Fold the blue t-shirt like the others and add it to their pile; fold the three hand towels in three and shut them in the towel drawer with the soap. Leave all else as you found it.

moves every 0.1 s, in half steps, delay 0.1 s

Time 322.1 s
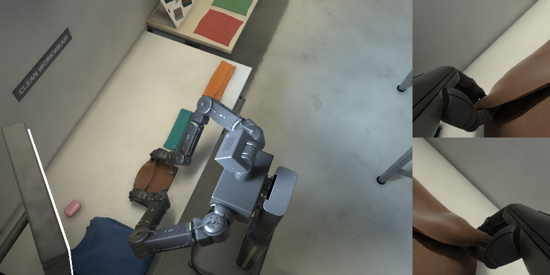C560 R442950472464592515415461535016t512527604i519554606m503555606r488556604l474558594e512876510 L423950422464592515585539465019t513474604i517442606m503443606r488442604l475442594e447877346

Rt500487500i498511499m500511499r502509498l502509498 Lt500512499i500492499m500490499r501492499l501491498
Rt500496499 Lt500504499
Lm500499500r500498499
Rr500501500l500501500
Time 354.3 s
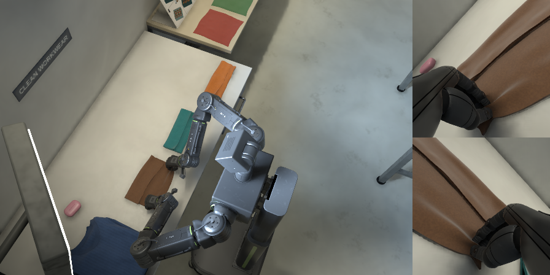C560 R465954462497600502407497538001t513533603i517547605m504546605r489542603l477543592e511870512 L444954414497600501592503462000t514467603i517453605m503455605r489459602l476457592e449880337

R503504501m500495498l500499500 Lt501482492r500501500l500501500
Li499512495
R502502499 L502504499r500501500l500501500
Lt501481492
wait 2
R502498499 L502498499m501506497
R502492499499500498500 L502492499r500501500
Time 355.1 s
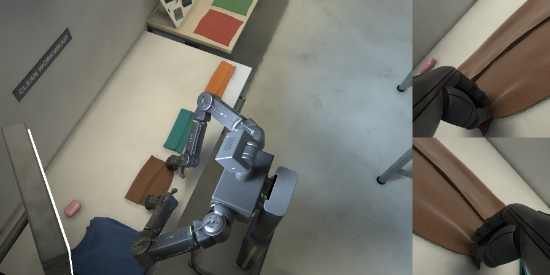C560 R465954462497600502408497538000t514533603i519546605m503545605r489541603l477542592e511870512 L444954414497600501592503462000t514467604i518454605m503456605r489460602l476459592e449880337

R498482501 L498480501499500498500
R496472502497500497500m500495498 L494468502498500496500
R491464504496500495500t501518492 L487454505498500494500
R486458508495500493500 L480448508497500493500
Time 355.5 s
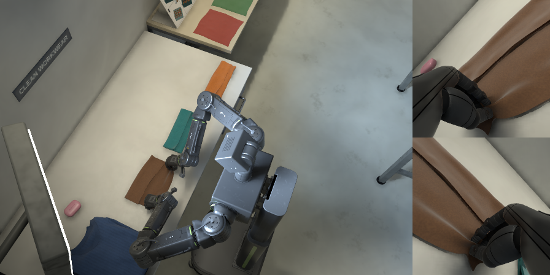C560 R464952462498600501407498538000t514533603i519546605m503545604r489540603l477542592e512869512 L444952414498600501592502462000t514467604i518454606m503456605r489461602l476459592e449878337

R479456511496500491500i497488495l500499500e499456509 L470448512496500491500
R473456513495500489500e495454504 L463450515495500489500
R467462514495500487500e491456499 L456456518495500487500
R463468515494500485500i500487495 L452462520494500485500
